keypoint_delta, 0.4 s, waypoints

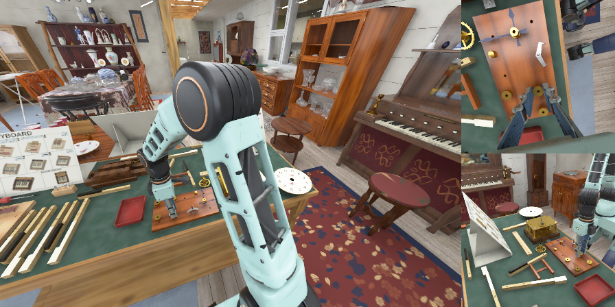R -238 557 381, 0 100 0, 37 0 -93, 25. Base. Camera 603, 0 58 81, 100 0 0

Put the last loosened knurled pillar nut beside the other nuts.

R500503500509500477491500523 B500500500
